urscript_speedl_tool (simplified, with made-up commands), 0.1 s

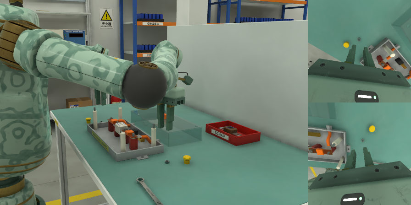R 35 272 875, -1 100 0, 73 1 -68, 23. L -234 295 1288, 0 100 0, 83 -1 -55, 23. Base. Camera 392, 0 22 97, 100 0 0

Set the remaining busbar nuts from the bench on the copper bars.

right: speedl(in_tool([-0.007, 0.028, 0.129, -0.01, 0.03, -0.37]), a=5)
right: rq_move(202)
left: speedl(in_tool([0.001, 0.002, 0.112, -0.01, 0.01, -0.04]), a=5)
left: rq_move(202)
set_base([0.000, 0.000, 0.00])
